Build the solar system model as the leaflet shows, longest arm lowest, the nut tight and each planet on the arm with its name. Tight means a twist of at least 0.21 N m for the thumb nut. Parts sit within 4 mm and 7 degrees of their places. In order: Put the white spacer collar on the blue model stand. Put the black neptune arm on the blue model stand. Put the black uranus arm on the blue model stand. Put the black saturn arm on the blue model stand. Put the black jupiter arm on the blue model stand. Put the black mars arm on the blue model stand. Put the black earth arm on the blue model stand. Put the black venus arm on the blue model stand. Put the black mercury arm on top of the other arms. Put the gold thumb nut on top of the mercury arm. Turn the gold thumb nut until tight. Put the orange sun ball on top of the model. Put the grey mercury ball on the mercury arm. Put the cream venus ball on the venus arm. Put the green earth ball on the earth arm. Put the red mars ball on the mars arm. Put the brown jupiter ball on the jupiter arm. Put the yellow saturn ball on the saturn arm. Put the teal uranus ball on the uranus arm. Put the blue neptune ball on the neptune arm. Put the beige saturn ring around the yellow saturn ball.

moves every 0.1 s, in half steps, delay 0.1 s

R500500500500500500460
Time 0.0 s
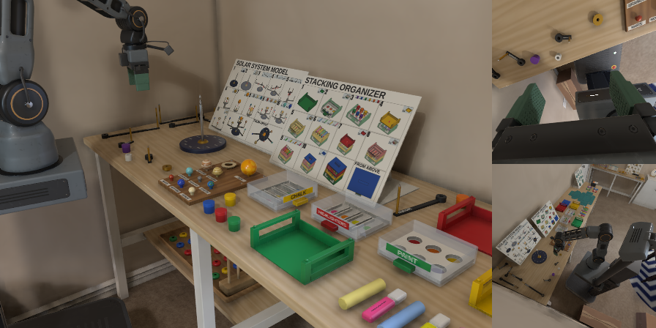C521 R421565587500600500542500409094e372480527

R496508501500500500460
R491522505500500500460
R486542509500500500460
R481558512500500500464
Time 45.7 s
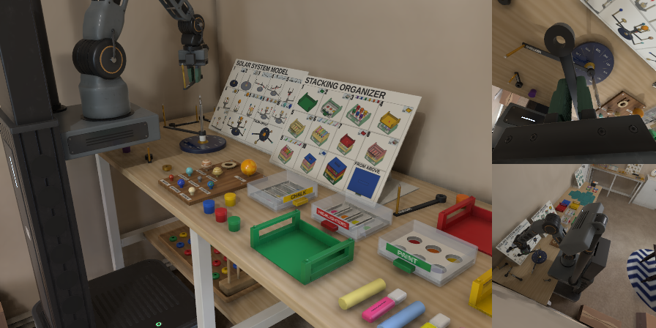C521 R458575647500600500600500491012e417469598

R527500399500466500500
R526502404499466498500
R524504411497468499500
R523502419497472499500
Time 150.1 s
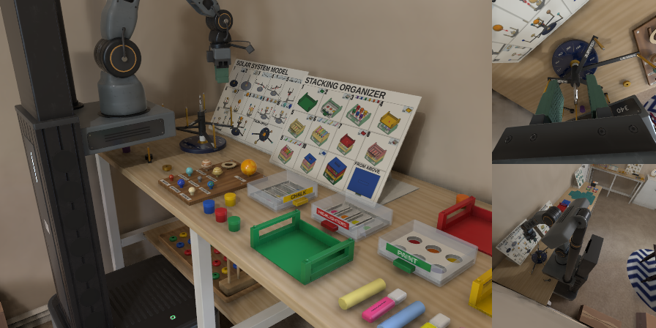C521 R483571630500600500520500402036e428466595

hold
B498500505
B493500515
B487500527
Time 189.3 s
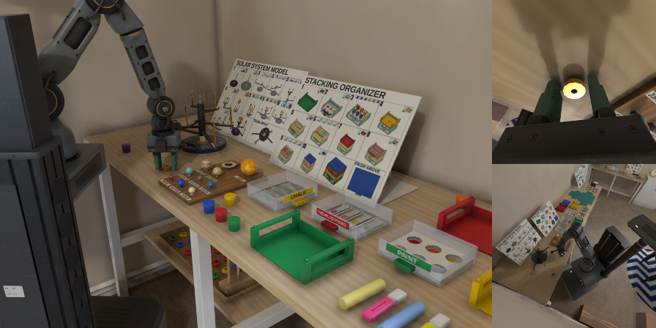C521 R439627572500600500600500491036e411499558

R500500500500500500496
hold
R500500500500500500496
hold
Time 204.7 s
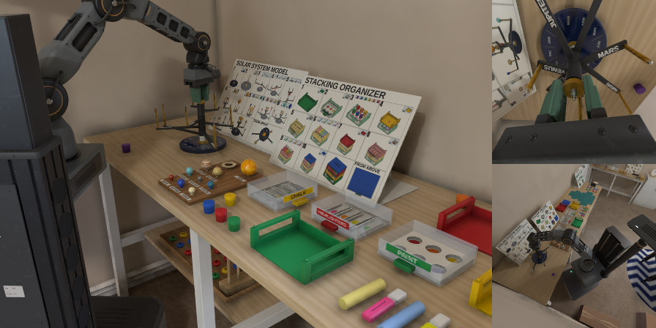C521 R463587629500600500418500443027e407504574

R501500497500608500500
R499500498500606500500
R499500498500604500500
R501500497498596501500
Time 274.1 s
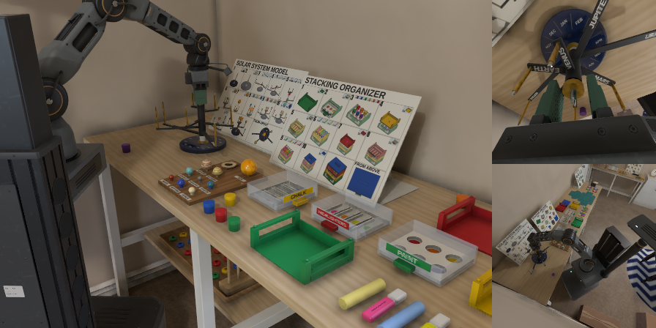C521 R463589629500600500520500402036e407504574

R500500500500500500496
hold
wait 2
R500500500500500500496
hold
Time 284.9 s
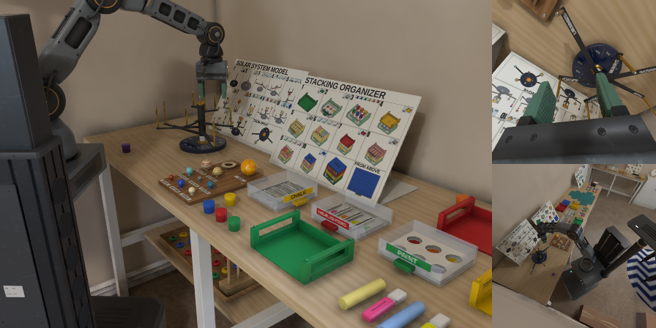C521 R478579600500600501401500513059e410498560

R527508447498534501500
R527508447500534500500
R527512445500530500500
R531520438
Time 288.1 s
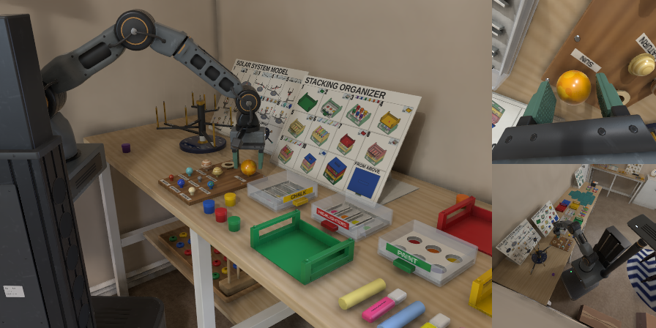C521 R504619550500600500401500512059e435521543

R500514500
R500508500
hold
hold
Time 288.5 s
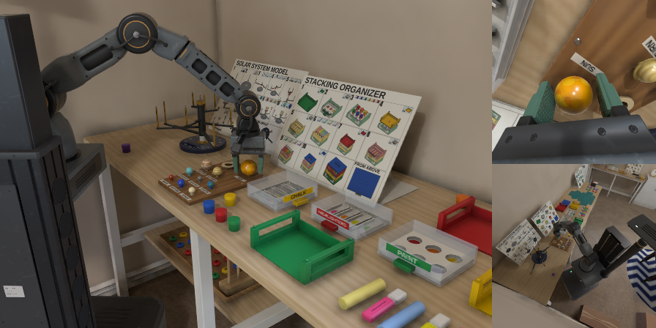C521 R504622550500600500401500512059e436522543

R500500500500500500495
hold
hold
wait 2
R500500500500500500495
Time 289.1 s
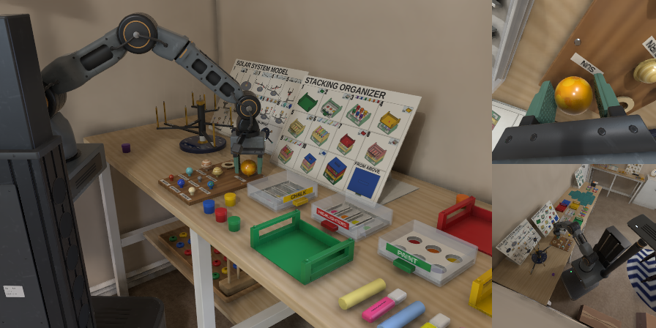C521 R504622550500600500401500512054e436522543

hold
R500500500500500500495
hold
R500500500500500500495
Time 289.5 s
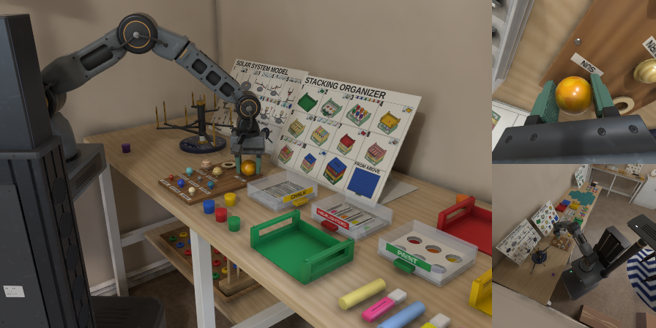C521 R504622550500600500401500512045e436522543

hold
R500500500500500500495
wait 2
R500494500500500500504
R500490500
R500486500
R500482500
R498466501
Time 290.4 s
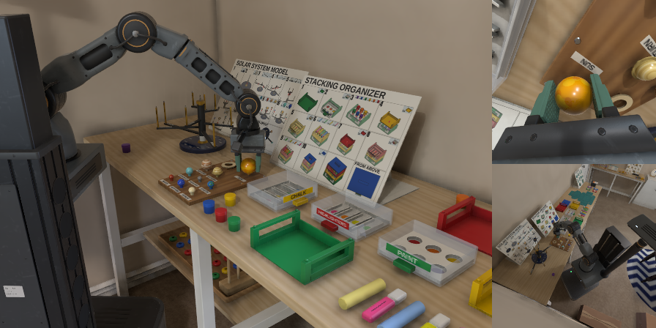C521 R504620550500600500401500512045e435520543

R497452503498498501500
R493440513500494500500
R489434524500486500500
R479428540500476500500
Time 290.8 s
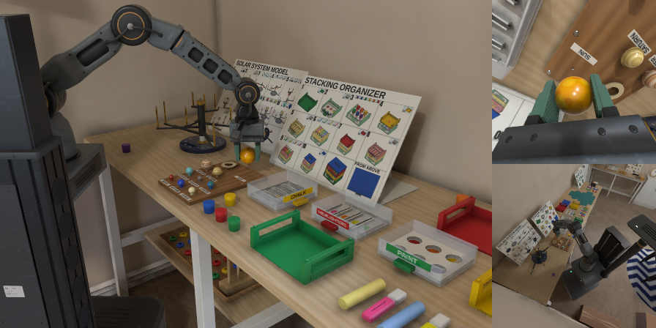C521 R503608553500600500400500507045e431514544

R469426556500470500500
R465426563501466502500
R466426565501464502500
R467426563501464502500
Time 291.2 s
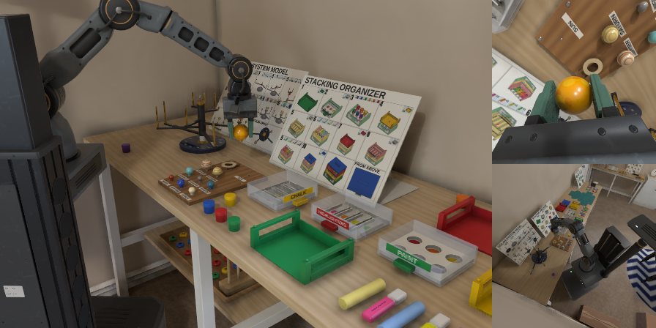C521 R497594563500600500401500486045e422505548

R468430558500466500500
R468444558500466500500
R468462558500464500500
R471474560501464502500
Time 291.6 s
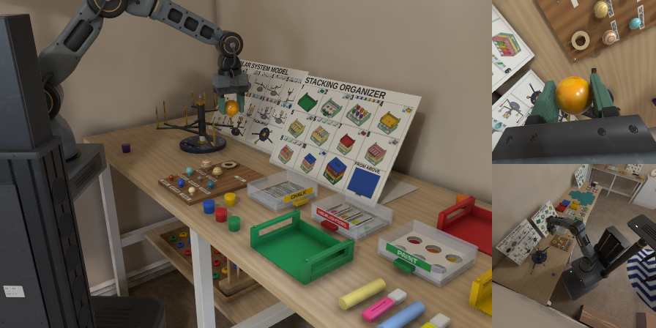C521 R489580577500600500409500459045e415499552

R472478557500464500500
R471480555500464500500
R469482554500464500500
R472482557501464502500
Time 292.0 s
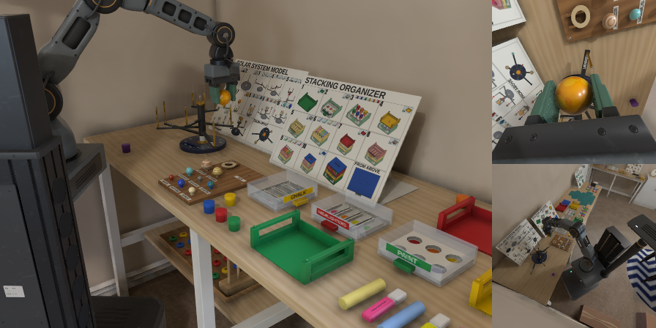C521 R484577588500600500421500439045e411497556

R474484557500466500500
R474484557500466500500
R470484558500464500500
R467486563501464502500
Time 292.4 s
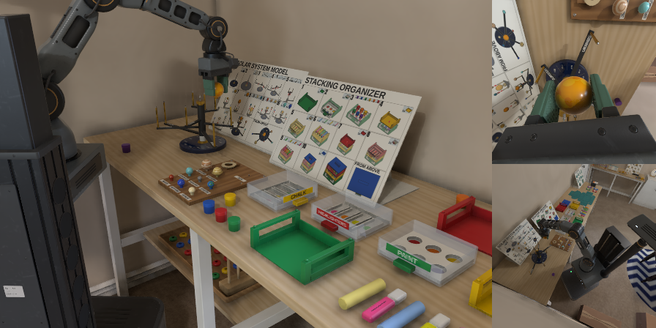C521 R478573600500600500439500421045e408497560

R464490566501464502500
R459494576502464499500
R456496581502464499500
R461498577500468500500
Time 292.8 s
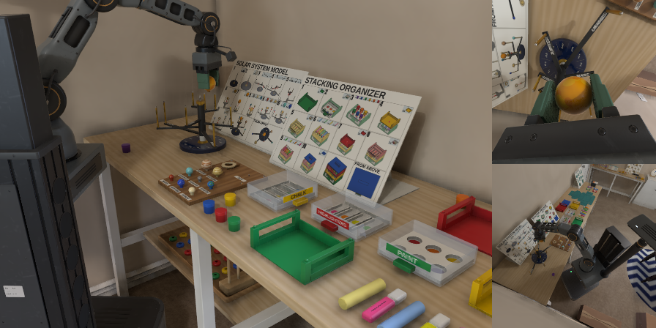C521 R469571616500600500465500406045e405498565

R469500567500472500500
R474502552500478500500
R480506538500486500500
R490514520500492500500
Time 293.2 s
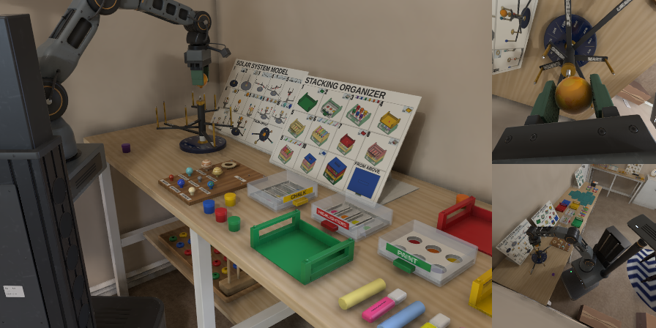C521 R464571627500600500479500402045e404500571

R496518508
R500518500
R502516499
R502514499
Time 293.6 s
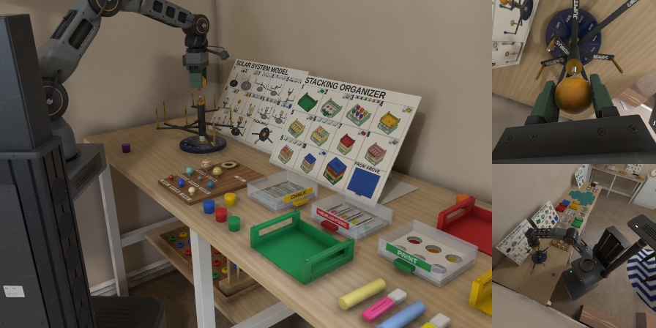C521 R463575629500600500482500402045e405501572

R500512500
R500508500
R500506500
hold
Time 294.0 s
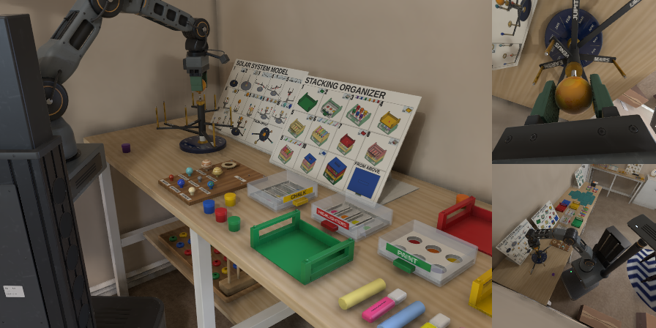C521 R463577629500600500482500402045e405502572

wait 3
R500500500
R500502500
R500504500
R500506500
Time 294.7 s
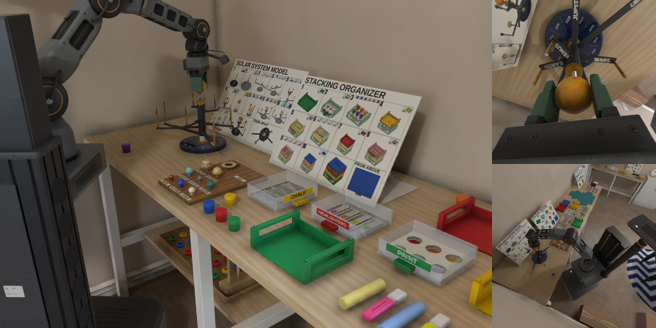C521 R463578629500600500481500402045e405502572

hold
R501504502
hold
R500504500
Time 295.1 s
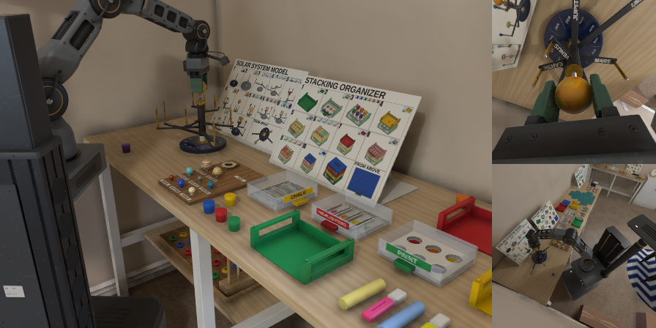C521 R463579629500600499481499402045e406502573

R500504500
hold
hold
hold
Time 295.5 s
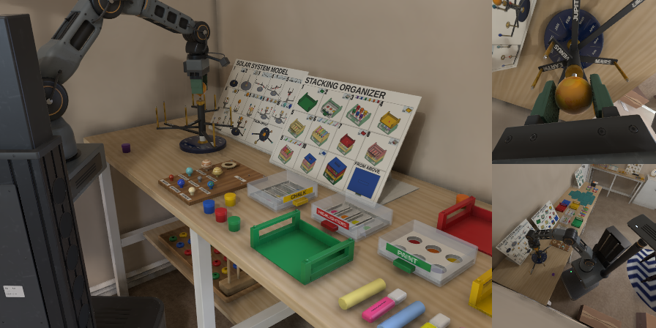C521 R463579629500600500481500402045e406502573

R501502502
hold
R500504500
hold
R500504500500500500500
R498506501
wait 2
R500504500
R500502500
R498500501
R498498501
R498496501
hold
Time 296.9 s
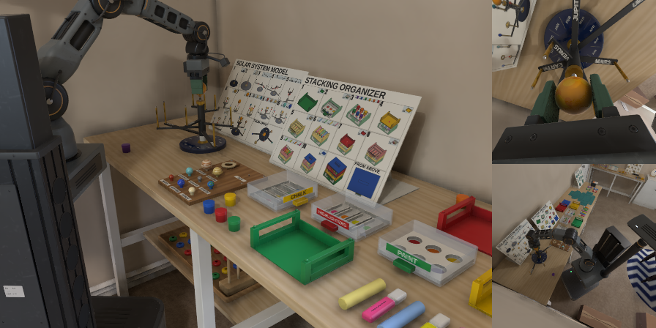C521 R463579629500600500481500402045e406502573

hold
R498496501500500500515
R498496501500500500513
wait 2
R500498500
hold
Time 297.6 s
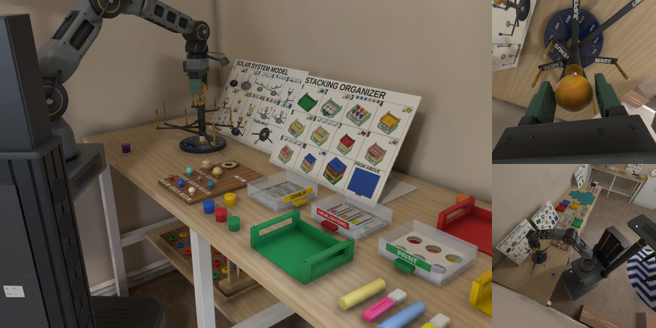C521 R463579629500600500482500402058e405502573

R500496500
R500486500
R501472502
R501458502
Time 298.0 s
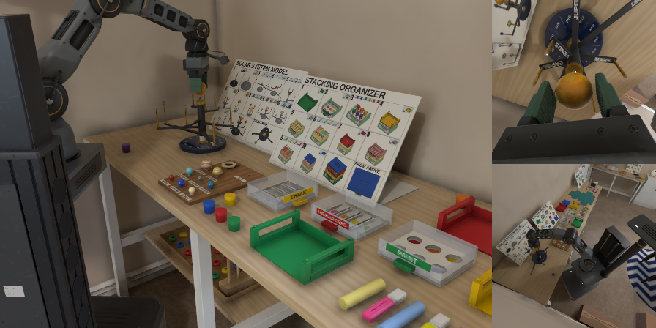C521 R463576629500600500482500402058e405501572

R500456500
R499464498
R502476499
hold
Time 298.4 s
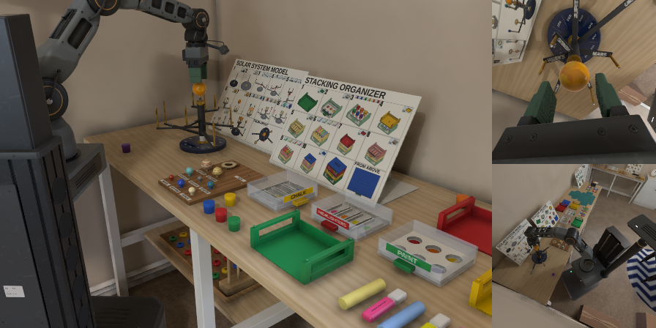C521 R463568629500600500482500402058e404500571

hold
hold
hold
R499502490500500500495
R499502475500502500500
